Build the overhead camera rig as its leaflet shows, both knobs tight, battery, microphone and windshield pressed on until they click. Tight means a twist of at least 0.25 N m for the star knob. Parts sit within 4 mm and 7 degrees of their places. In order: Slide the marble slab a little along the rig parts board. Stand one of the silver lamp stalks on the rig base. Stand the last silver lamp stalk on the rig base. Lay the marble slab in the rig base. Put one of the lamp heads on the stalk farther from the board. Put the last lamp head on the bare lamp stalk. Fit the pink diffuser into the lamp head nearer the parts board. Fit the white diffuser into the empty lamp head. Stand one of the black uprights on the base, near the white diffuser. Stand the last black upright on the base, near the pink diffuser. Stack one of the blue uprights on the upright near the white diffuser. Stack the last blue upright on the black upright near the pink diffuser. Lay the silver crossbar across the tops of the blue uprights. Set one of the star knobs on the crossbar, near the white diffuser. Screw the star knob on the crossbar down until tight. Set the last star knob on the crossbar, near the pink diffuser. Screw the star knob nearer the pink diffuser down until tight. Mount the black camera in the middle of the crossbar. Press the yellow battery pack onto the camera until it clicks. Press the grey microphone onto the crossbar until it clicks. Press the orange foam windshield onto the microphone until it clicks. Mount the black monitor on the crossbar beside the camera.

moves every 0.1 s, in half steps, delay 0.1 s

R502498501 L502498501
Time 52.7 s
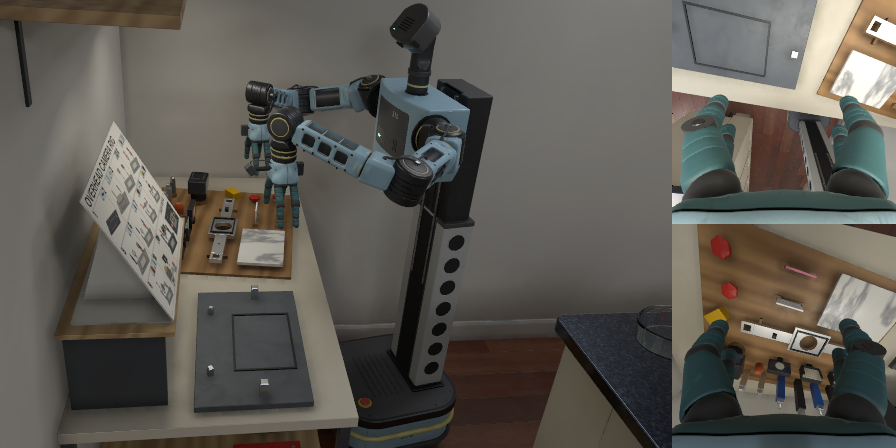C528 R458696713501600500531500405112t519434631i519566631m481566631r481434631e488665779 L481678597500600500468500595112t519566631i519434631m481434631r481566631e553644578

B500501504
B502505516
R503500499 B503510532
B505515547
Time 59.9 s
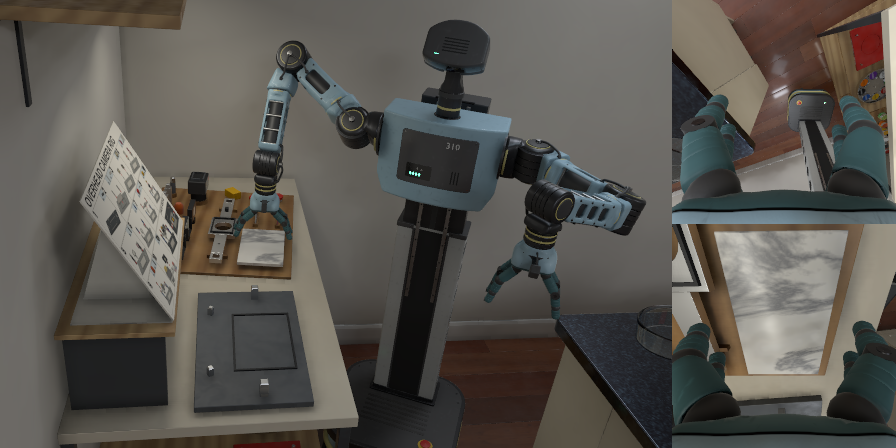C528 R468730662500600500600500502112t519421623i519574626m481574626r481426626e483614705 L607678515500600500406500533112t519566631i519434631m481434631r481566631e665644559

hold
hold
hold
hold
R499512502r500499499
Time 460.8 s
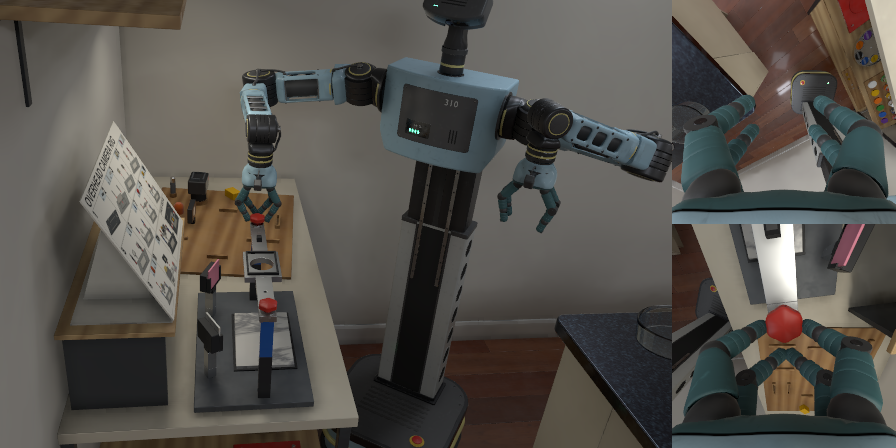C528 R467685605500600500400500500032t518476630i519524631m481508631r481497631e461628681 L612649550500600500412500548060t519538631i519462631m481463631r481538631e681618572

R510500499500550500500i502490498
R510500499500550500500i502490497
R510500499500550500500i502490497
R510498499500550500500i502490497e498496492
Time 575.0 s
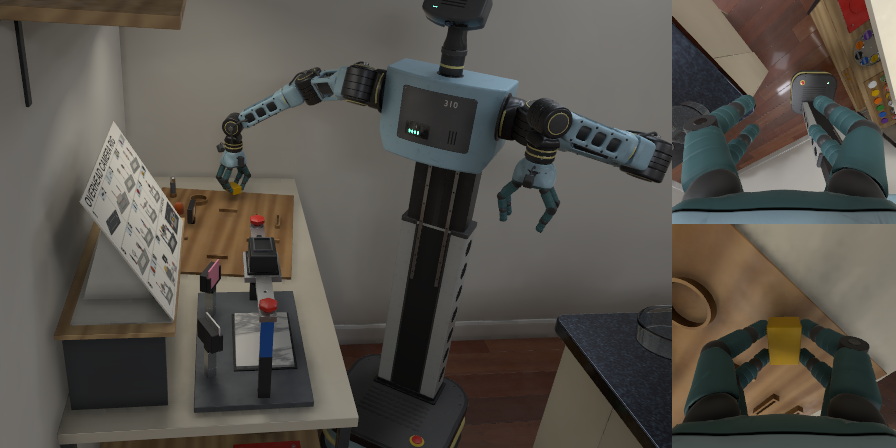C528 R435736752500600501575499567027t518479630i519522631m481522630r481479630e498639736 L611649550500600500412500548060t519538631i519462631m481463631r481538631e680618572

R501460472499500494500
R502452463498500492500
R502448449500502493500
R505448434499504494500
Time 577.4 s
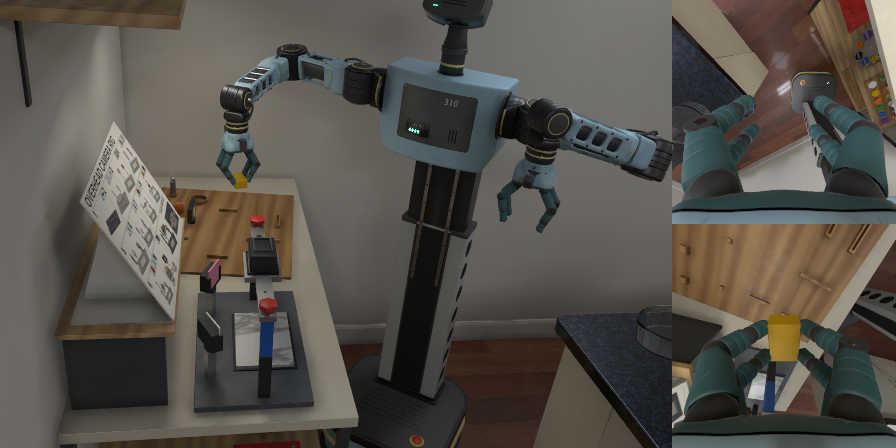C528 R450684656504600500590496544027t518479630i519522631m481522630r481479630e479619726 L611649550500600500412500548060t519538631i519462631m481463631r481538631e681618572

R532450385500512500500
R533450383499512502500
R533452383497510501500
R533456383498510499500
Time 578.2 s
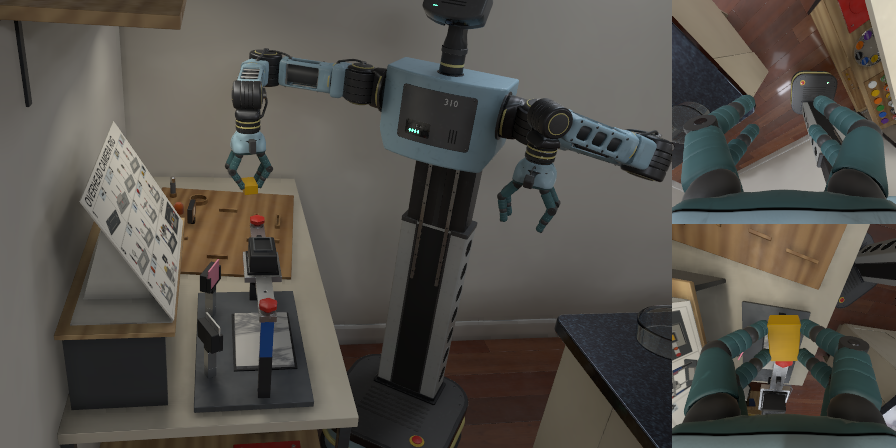C528 R460670619504600499595496532026t518479630i519522631m481522630r481479630e462617694 L611649550500600500412500548060t519538631i519462631m481463631r481538631e681618572

R524486389497510501500
R523490388499510502500
R523494388499510502500
R524496387499510502500
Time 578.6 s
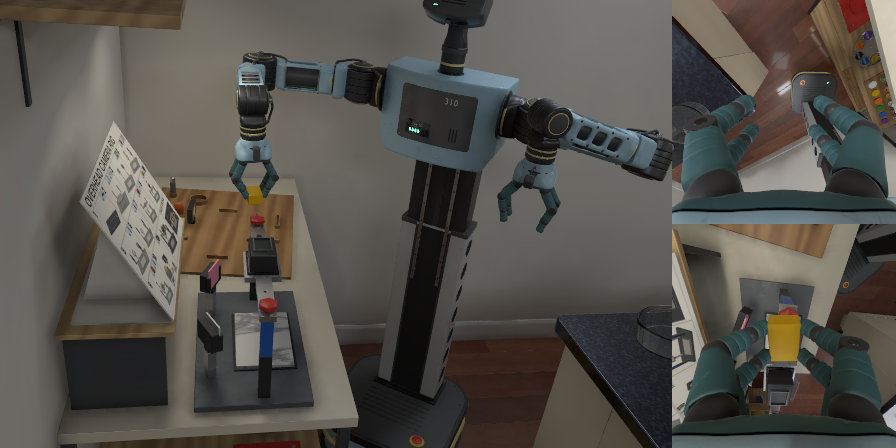C528 R465667597505600499597496525026t518479630i519522631m481522630r481479630e460615675 L611649550500600500412500548060t519538631i519462631m481463631r481538631e681617573

R523498388497510501500
R522500390497510501500e532492389
R519500398497510501500
R517500408496510502500
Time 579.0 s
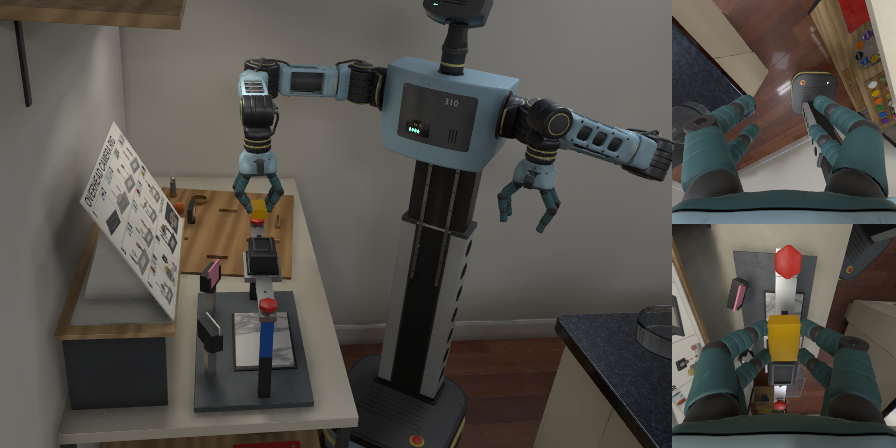C528 R469667578505600499598495519026t518479630i519522631m481522630r481479630e464615655 L612649550500600500412500548060t519538631i519462631m481463631r481538631e681617573

R514502423
R510508437
R507514449499502502500
R505518456
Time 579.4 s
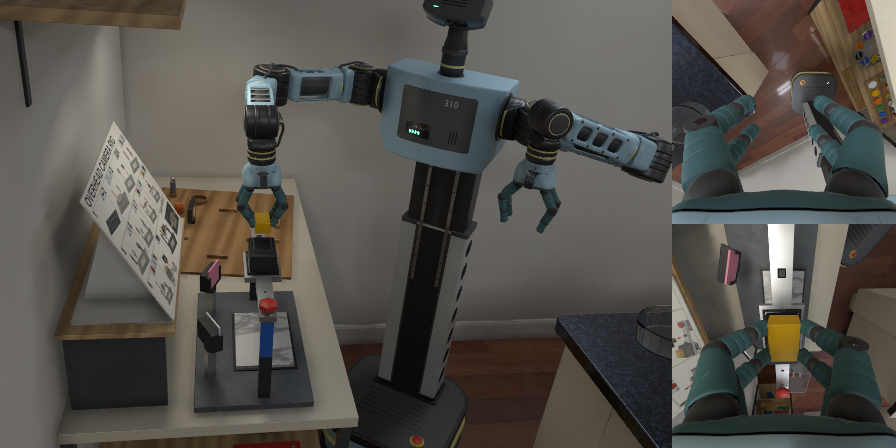C528 R473668563505600498599496515026t518479630i519522631m481522630r481479630e470614641 L612649550500600500412500548060t519538631i519462631m481463631r481538631e681618573

R504520462
R501520469
R499512483
hold
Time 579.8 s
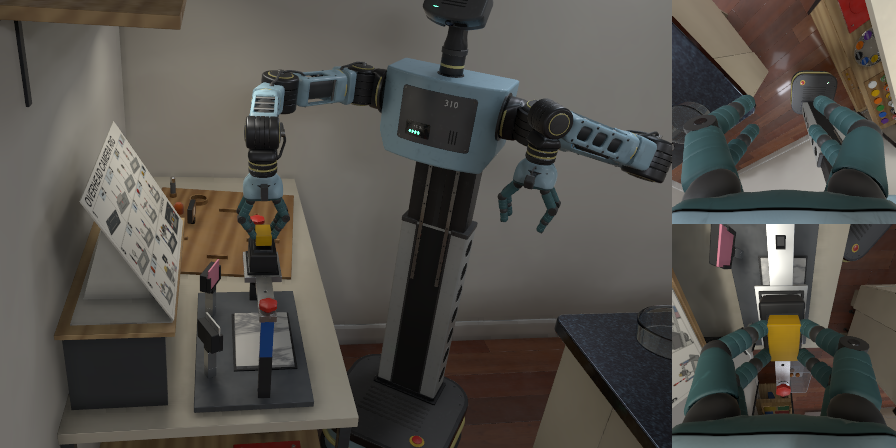C528 R474671556504600499599496514026t518479630i519522631m481522630r481479630e476616633 L612649550500600500412500548060t519538631i519462631m481463631r481538631e681618573

R499500502
R501500503497500501500
Rt500527488i500455469r500541474
R501498503
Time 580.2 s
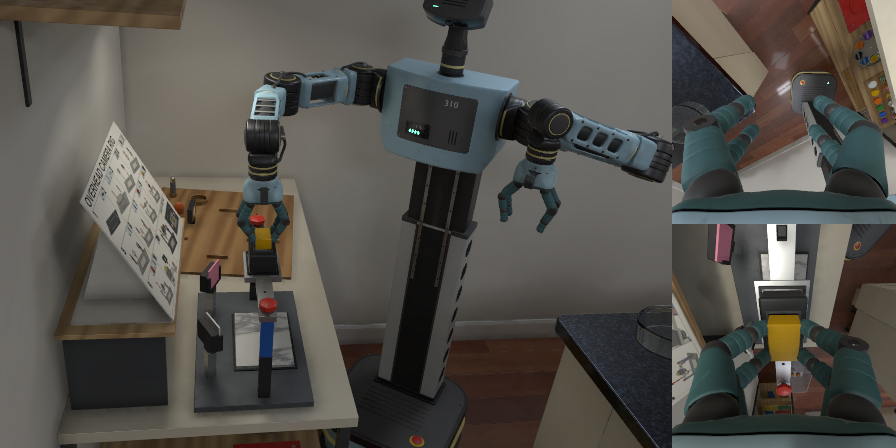C528 R474672554504600498599496514026t518479630i519522631m481522630r481479630e477616633 L612649550500600500412500548060t519538631i519462631m481463631r481538631e681618573

hold
R501498503501500503500
R501498503500502507500
R501498503499504509500
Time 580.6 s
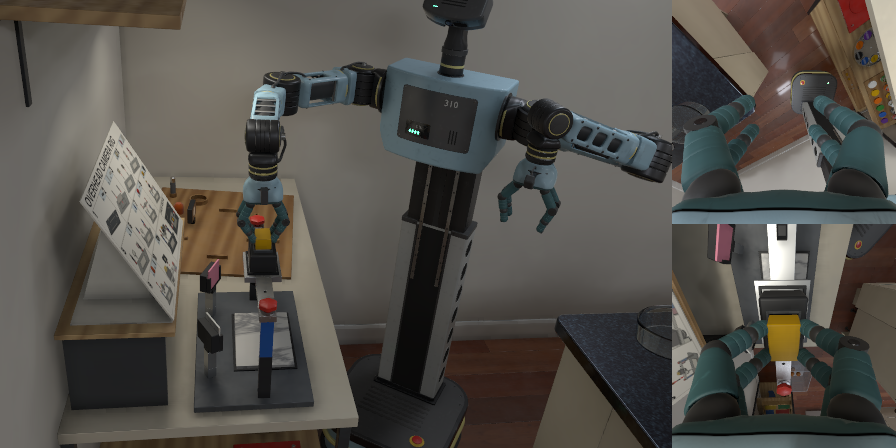C528 R474672554503600498599497514026t518479630i519522630m481521630r481479630e477616633 L612649550500600500412500548060t519538631i519462631m481463631r481538631e681618573

R501498503
R502502504499502504500
R501504503
R501506503
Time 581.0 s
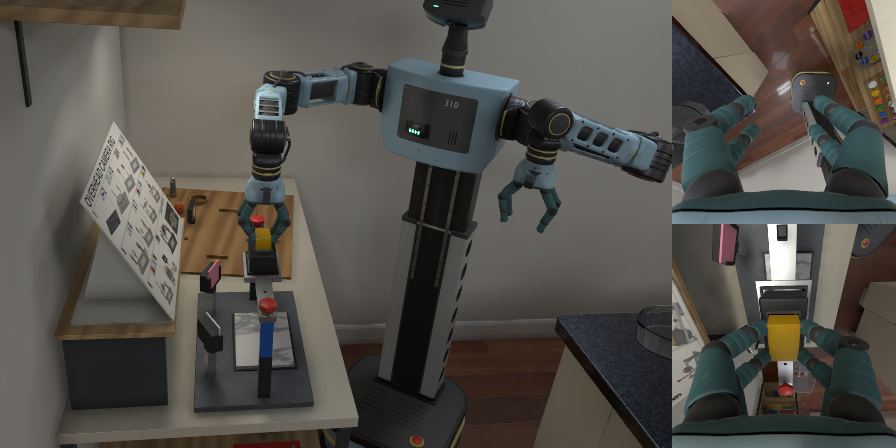C528 R474672554499600497599501513026t518479630i519522630m481522630r481479630e476616633 L612649550500600500412500548060t519538631i519462631m481463631r481538631e681618573

R501508503
hold
hold
hold
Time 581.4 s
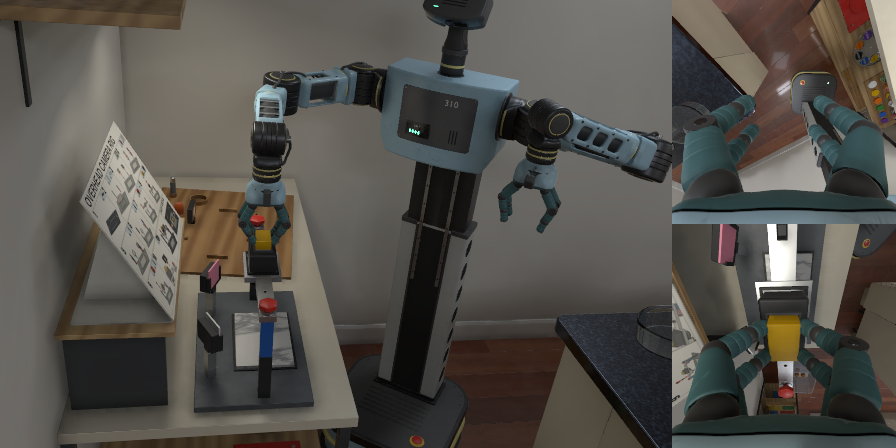C528 R474673555499600497599501513026t518479630i519522630m481521630r481479630e476616633 L612649550500600500412500548060t519538631i519462631m481463631r481538631e681618573

R499504502
R499506502
hold
R499508502
R499510502
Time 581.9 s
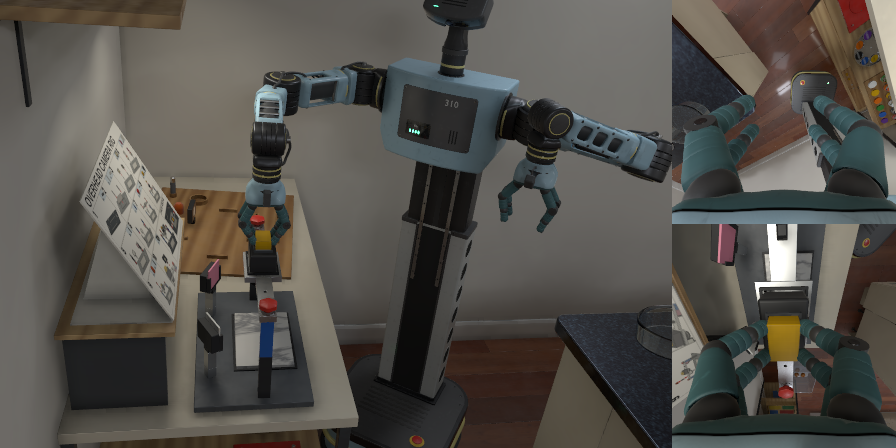C528 R474673555499600497599501513026t518479630i519521630m481521630r481479630e476616633 L612649550500600500412500548060t519538631i519462631m481463631r481538631e681618572

hold
R499512502
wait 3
R499514502
R499516502
R499518502
R498520503i500456470r500541473
Rt500529485i500457472r500541474
R496522502
hold
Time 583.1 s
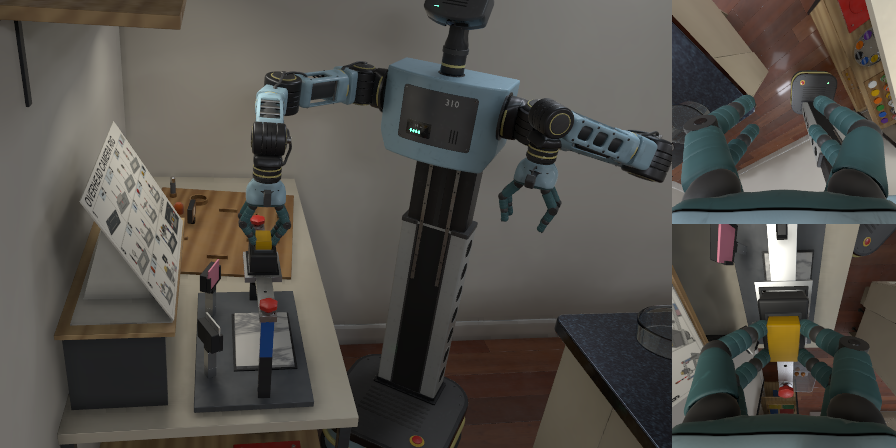C528 R474673555499600497599501513026t518479630i519521630m481521630r481479630e477617633 L612649550500600500412500548060t519538631i519462631m481463631r481538631e681618572

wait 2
R499518502
R498514503
R498510503
R496506502
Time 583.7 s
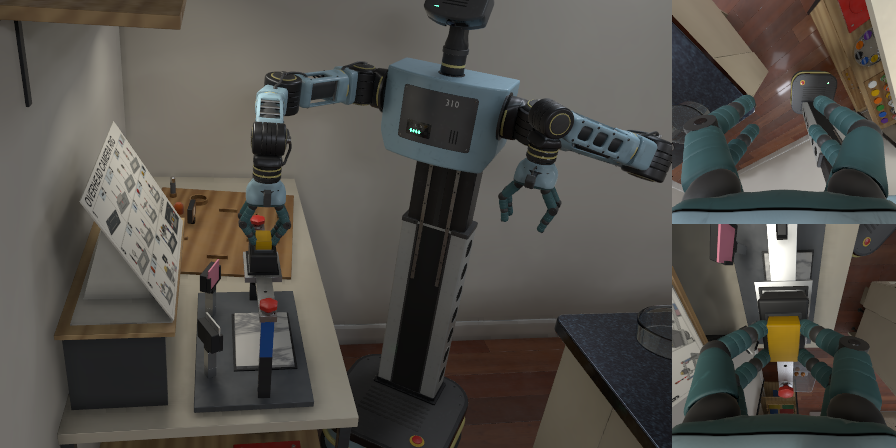C528 R474673555499600497599501513026t518479630i519521630m481521630r481479630e477617633 L612649550500600500412500548060t519538631i519462631m481463631r481538631e681618572

R498502503
R499498502
R499494502
R499492502
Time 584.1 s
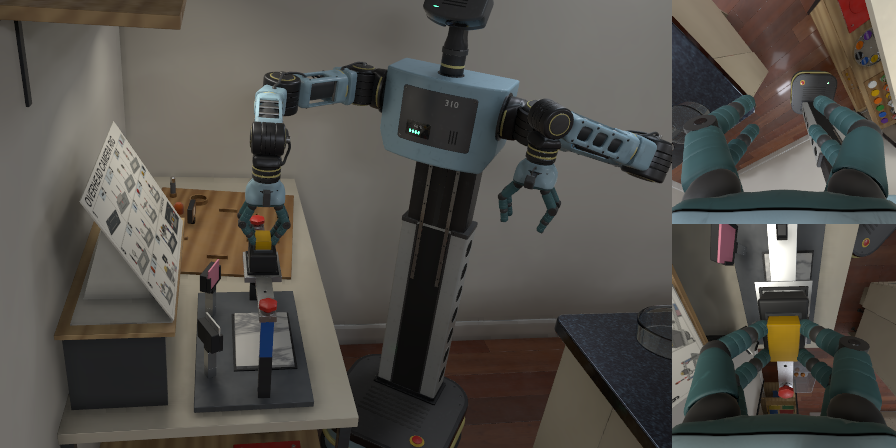C528 R474673555500600497599501513026t518479630i519521630m481521630r481479630e476616633 L612649550500600500412500548060t519538631i519462631m481463631r481538631e681618572

R499492504
R499492504
hold
hold
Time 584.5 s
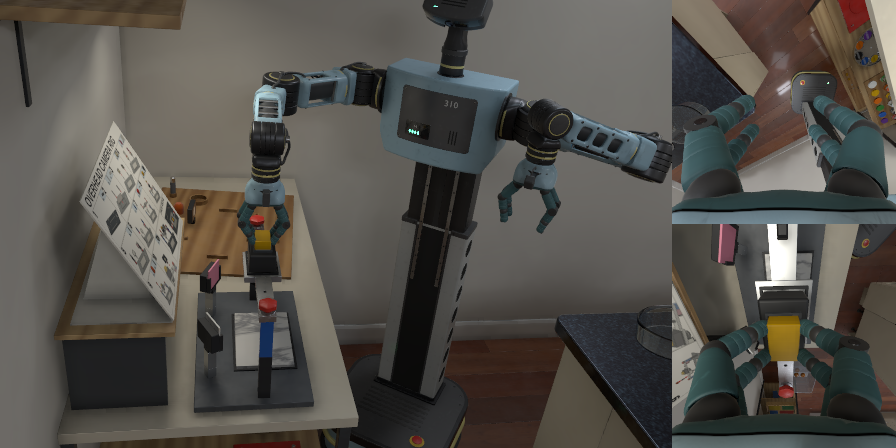C528 R474673554500600498599501513026t518479630i519521630m481521630r481479630e476616633 L612649550500600500412500548060t519538631i519462631m481463631r481538631e681618573

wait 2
R501494503
R501492503
hold
R501490506
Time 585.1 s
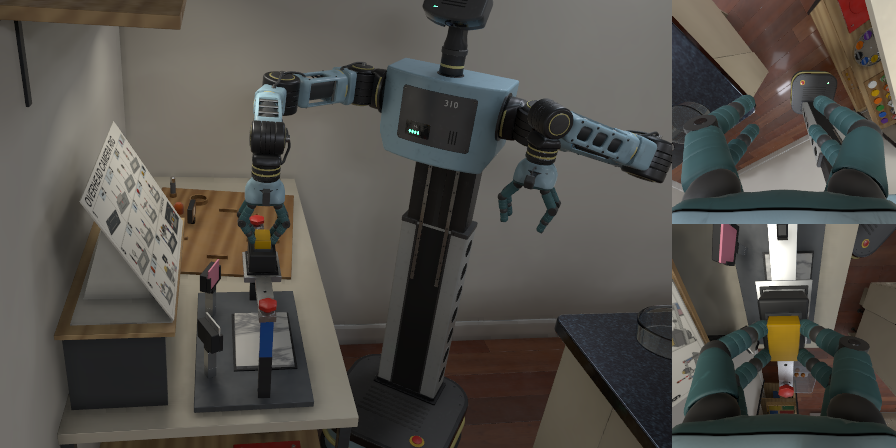C528 R474672554499600498599501512026t518479630i519521630m481521630r481479630e476616633 L612649550500600500412500548060t519538631i519462631m481463631r481538631e681618573

hold
hold
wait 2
R501498503
R501500503
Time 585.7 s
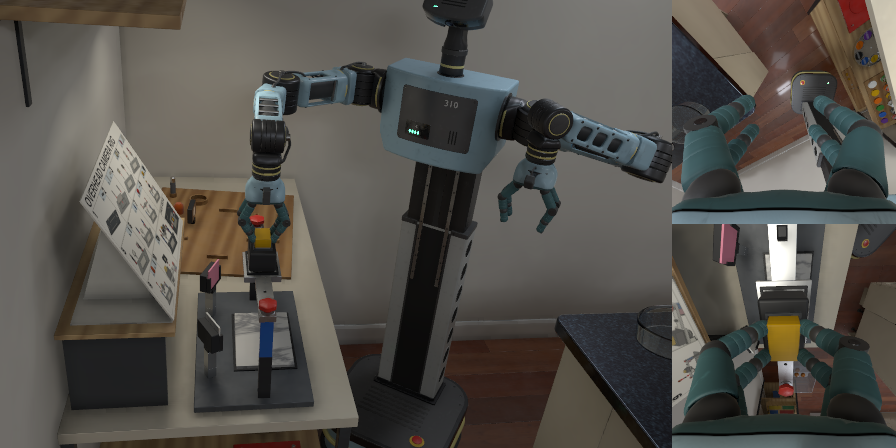C528 R474672554499600498599501512026t518479630i519521630m481521630r481479630e476616633 L612649550500600500412500548060t519538631i519462631m481463631r481538631e681618573

hold
R499500504
R499502504
R499502504
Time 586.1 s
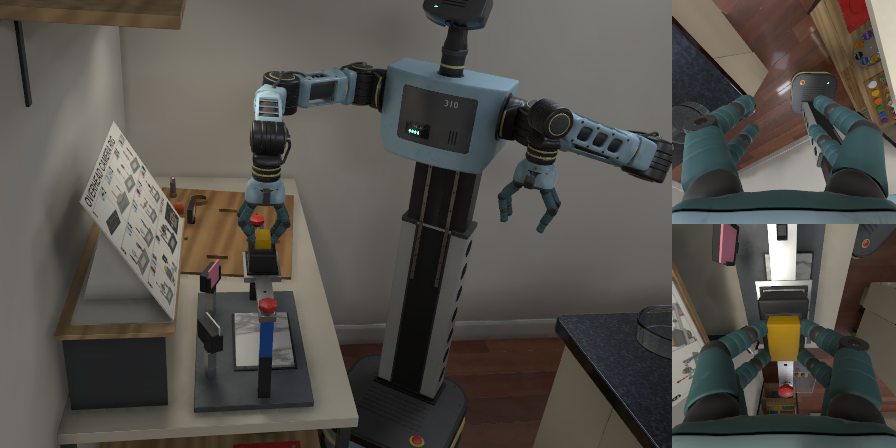C528 R474672554499600498599501512026t518479630i519521630m481521630r481479630e476616633 L612649550500600500412500548060t519538631i519462631m481463631r481538631e681618573

hold
hold
Rt500515494i500475489m500476490r500523490
Rt500499500i500499500m500501500r500501500
Rt500498500i500502500m500502500r500498500
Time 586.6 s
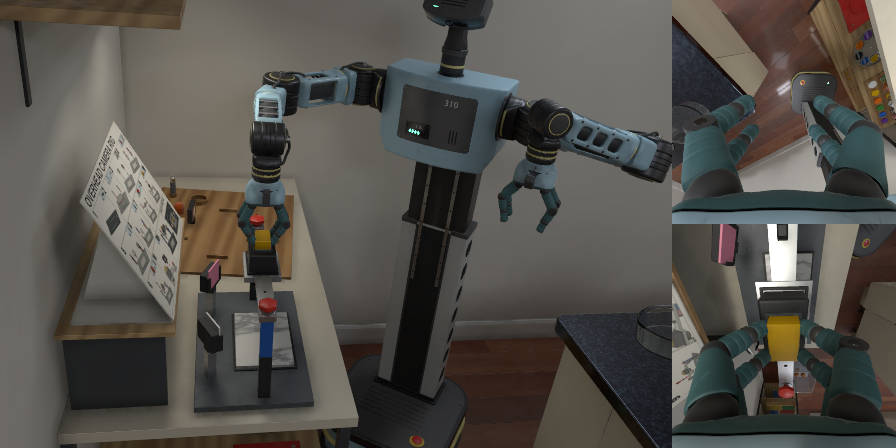C528 R474673555499600497599501513027t518479630i519521630m481521630r481479630e476616633 L612649550500600500412500548060t519538631i519462631m481463631r481538631e681618573

Rt500497500i500504500m500504500r500496500
Rt500492500i500509500m500508500r500492500
Rt500490501i500510500m500510500r500490500
Rt500493501i500507500m500507500r500493500
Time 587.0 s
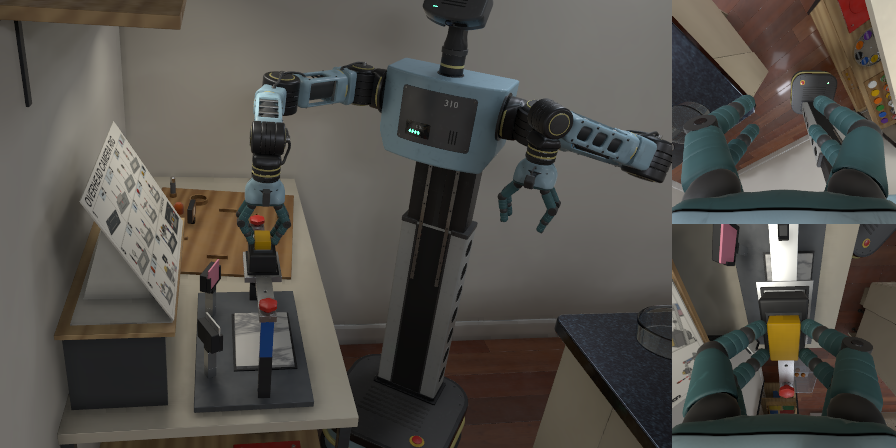C528 R473673555499600497599501512033t518475630i519525631m481525630r481475630e476616633 L612649550500600500412500548060t519538631i519462631m481463631r481538631e681618573

Rm500504501r500496501
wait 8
R499500504
R498500506
hold
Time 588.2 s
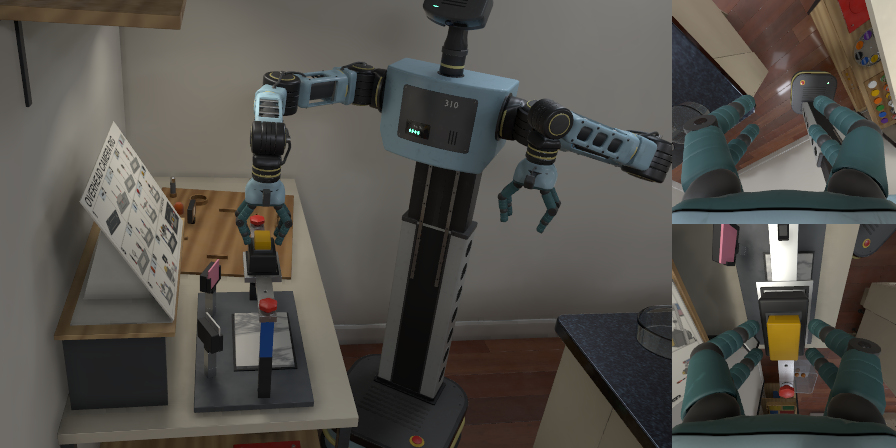C528 R474673555499600498599501512050t518467631i519533631m481533631r481467631e476616633 L612649550500600500412500548060t519538631i519462631m481463631r481538631e681618573

hold
hold
R501486503
R501474503
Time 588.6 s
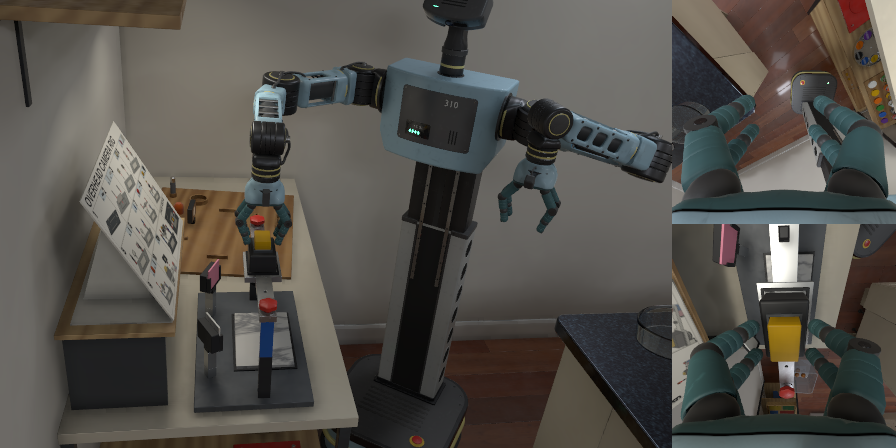C528 R473673555499600498599501512050t518467631i519533631m481533631r481467631e476616633 L612649550500600500412500548060t519538631i519462631m481463631r481538631e681618573

R500460507
R498454518500498500500t500501500i500499500m500498499r500502499
R493462536502494501500m500499500r500501500
R488476559503488502500r500501500
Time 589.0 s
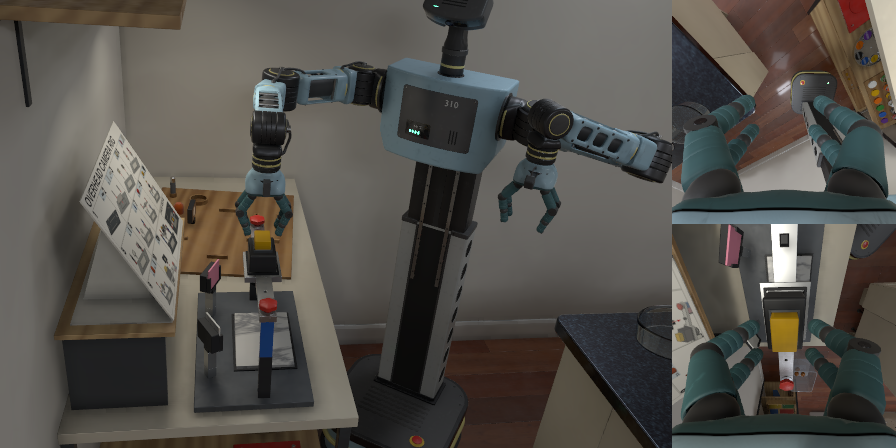C528 R473667556499600497599502513049t518467631i519533631m481533631r481468631e476614634 L612649550500600500412500548060t519538631i519462631m481463631r481538631e681618573

R483492582507482504500t500504500i500494500m500494500r500506500
R478500600508478503500t500501500i500499500m500499500r500501500
R473504614509476504500t500504499i500494499m500493499r500507499
R471506622509474504500t501500500i500501500m500501500r500499500
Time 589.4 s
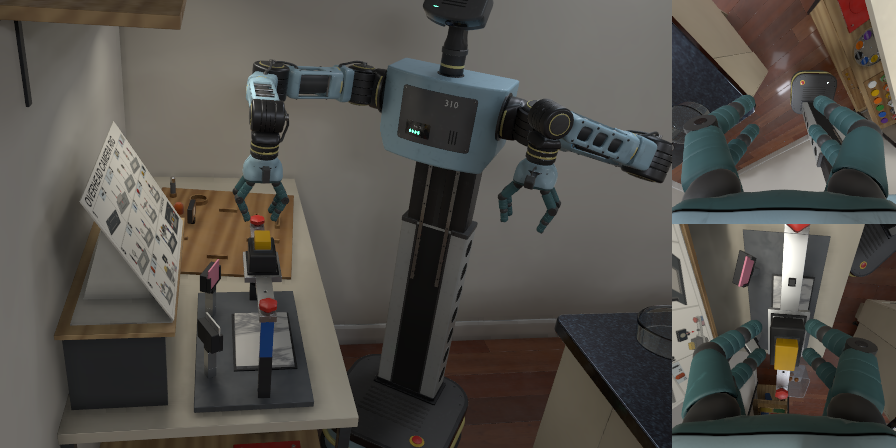C528 R470665569496600500597503523044t518470631i519530631m481530631r481470631e469612644 L612649550500600500412500548060t519538631i519462631m481463631r481538631e681618573

R470506626509474504500i500501500m500501500r500499500
R470508626509474504500t500500501i500501501m500501501r500498501
R472508627511474505500r500499500
R472508627511474505500m500499500r500501500
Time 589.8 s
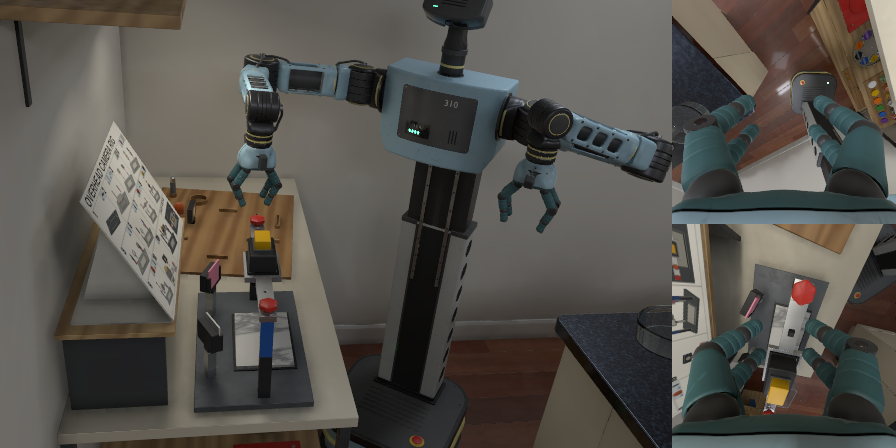C528 R464666590493600503592505538043t519470631i519530631m481530631r481470631e462613662 L612649550500600500412500548060t519538631i519462631m481463631r481538631e681618573

R472508627511474505500t500504499i500493499m500493499r500508499
R470508626511474505500t500501500i500499500m500498500r500501500
R467508624511474505500i500499500m500499500
R464510625511474505500m500502500r500498500
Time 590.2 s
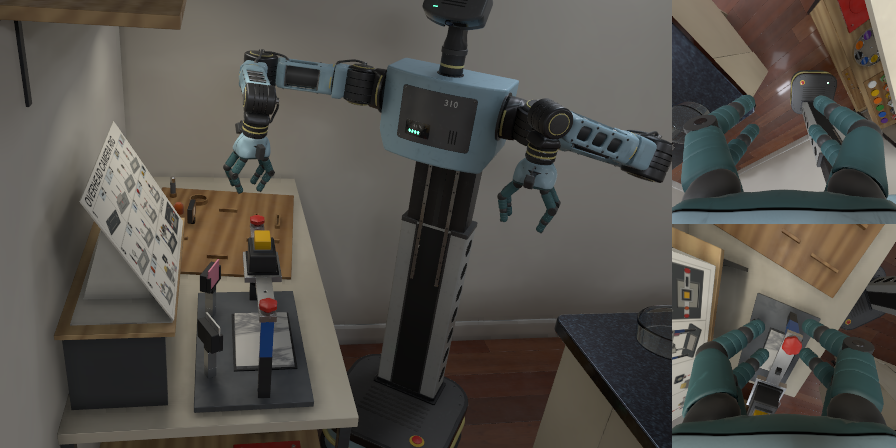C528 R459667610489599507585506552038t518473631i519527631m481526631r481474631e460615681 L612649550500600500412500548060t519538631i519462631m481463631r481538631e681618572

R461512622509476504500
R459514621508478505500t500501500m500501500
R455516621508478505500
R452516621508478505500
